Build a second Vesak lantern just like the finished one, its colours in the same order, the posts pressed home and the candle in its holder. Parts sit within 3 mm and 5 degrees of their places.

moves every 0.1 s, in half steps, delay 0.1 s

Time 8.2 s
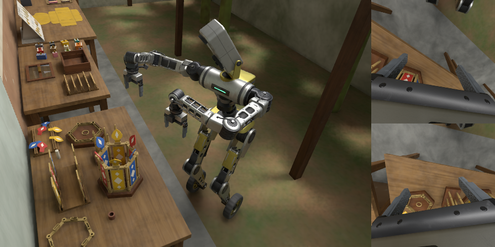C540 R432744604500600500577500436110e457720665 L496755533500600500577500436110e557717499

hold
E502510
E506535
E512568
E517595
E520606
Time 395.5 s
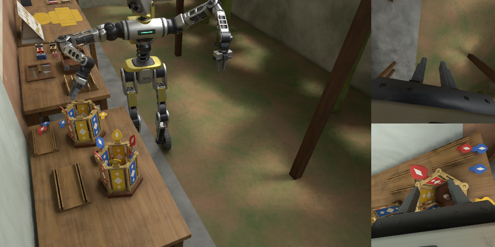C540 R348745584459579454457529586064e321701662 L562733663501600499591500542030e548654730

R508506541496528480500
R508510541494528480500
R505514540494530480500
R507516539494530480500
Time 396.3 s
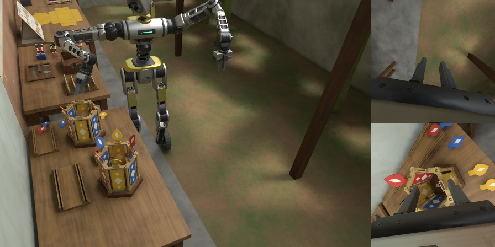C540 R351750601466586462507542590064e316696670 L562733663501600499591500542030e548654730

R510526536494530480500
R512526535494530480500
R512528535494530480500
R513530534494528480500
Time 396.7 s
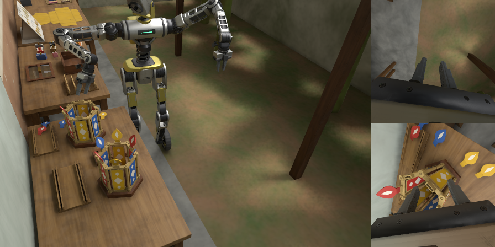C540 R353756609471589465533543584064e314694673 L562733663501600499591500542030e548654730

R512532532496528480500
R514532531496530480500
R516534530493530479500
R516536530493528479500
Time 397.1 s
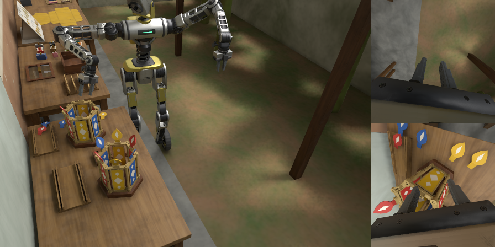C540 R356762616477592468556540572064e313693675 L562733663501600499591500542030e548654730

R516536530493528479500
R518538529493528479500
R518540526493528479500
R520542525493528479500
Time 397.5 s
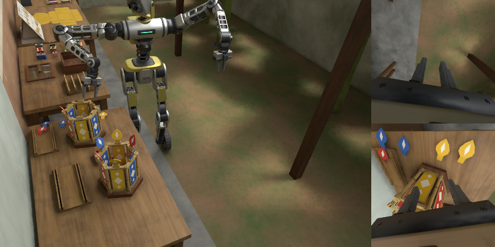C540 R359770622484593467576533556064e313691677 L562733663501600499591500542030e548654730

R520546525492528477500
R520548525492526477500
R521552527494526476500
R523554526494526476500
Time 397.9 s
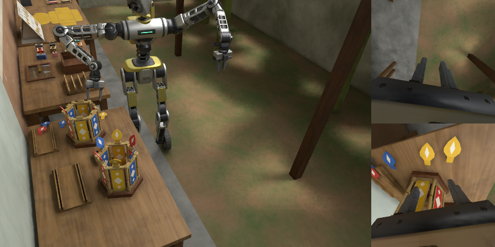C540 R363780627492593464590522538064e313692676 L562733663501600499591500542030e548654730

R523558526494524476500
R525562525497522477500
R520564521499516480500
R515560512499510485500
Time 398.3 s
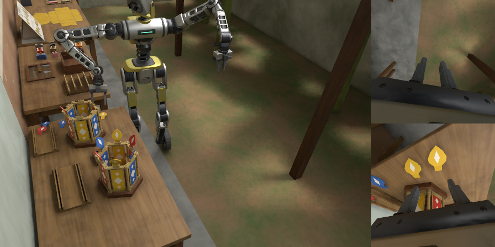C540 R369792633502592461598507521064e314697674 L562733663501600499591500542030e548654730

R508552507498504492500
R504542503
R502528499
R502516499
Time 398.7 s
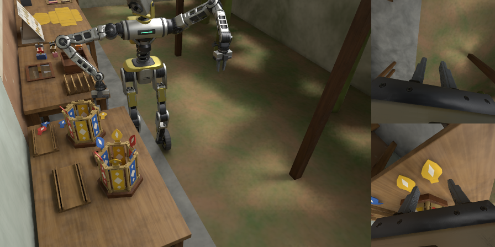C540 R371804635507591460599500516064e316705670 L562733663501600499591500542030e548654730

hold
hold
R499500498
hold
hold
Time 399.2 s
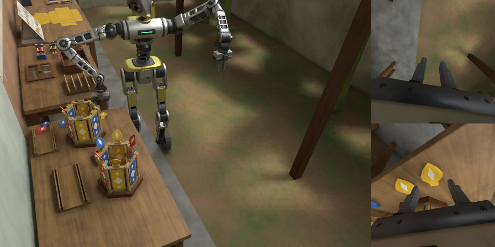C540 R371806635506591460599500516064e317706670 L562733663501600499591500542030e548654730

R500502500
R500504500
R501512502
R501518502
R500520500
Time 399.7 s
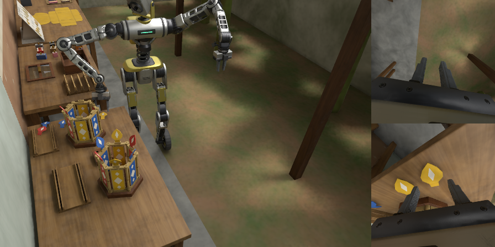C540 R371807635506591460599500516064e317707669 L562733663501600499591500542030e548654730

R499520498
R500520500e508508489
R501518502
R501512497
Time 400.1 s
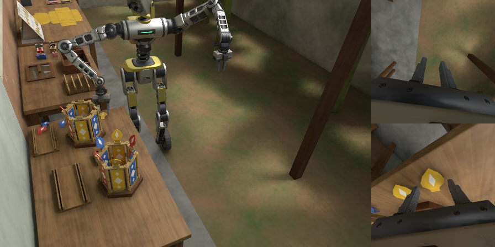C540 R371811635506591460599500516064e318710668 L562733663501600499591500542030e548654730

R500510500
R500506500
hold
hold
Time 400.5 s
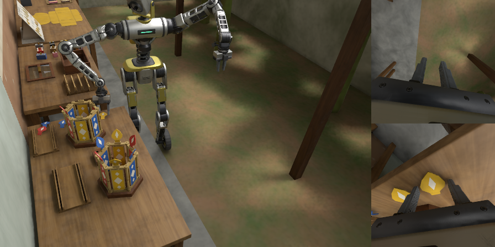C540 R371814635506591460599500516064e319711667 L562733663501600499591500542030e548654730

R500500500
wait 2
R500500500500500500496
hold
R500500500500500500496
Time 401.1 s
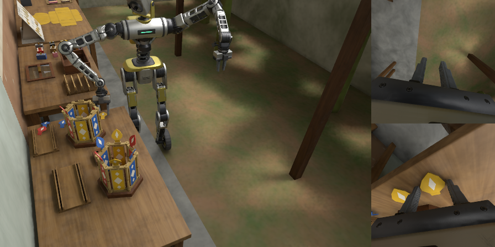C540 R371814635506591460599500516060e319711667 L562733663501600499591500542030e548654730

hold
R500500500500500500496
hold
R500500500500500500496
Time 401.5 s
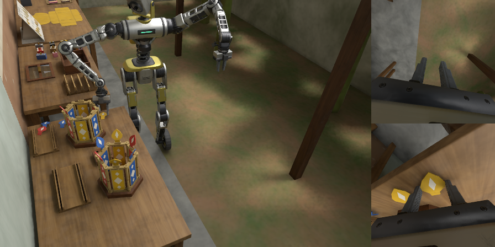C540 R371814635506591460599500516053e319711667 L562733663501600499591500542030e548654730

hold
R500500500500500500496
R500500500500500500505
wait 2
R500496500
R500492500
R500486500
R500480500
R500470500500498500500
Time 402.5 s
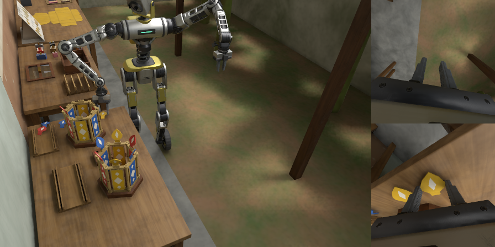C540 R371812635506591460599500516053e319710667 L562733663501600499591500542030e548654730

R502464499501496502500
R504458500504490507500
R505454502506484511500
R505452502507476514500
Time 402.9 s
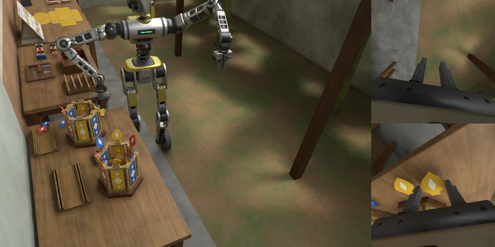C540 R371805635506592461598502520053e317705669 L562733663501600499591500542030e548654730

R506450499507472517500
R506452494507470517500
R504454491507470517500
R502454487505470518500
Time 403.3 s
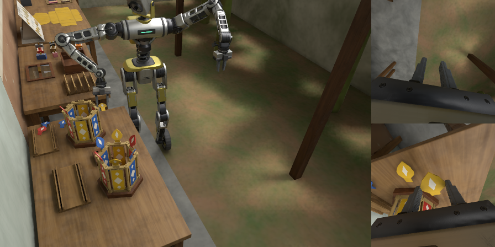C540 R373794634502594467592511539053e316701671 L562733663501600499591500542030e548654730

R501454484505468518500
R500456482505468518500
R499458480504468516500
R499460478502470517500
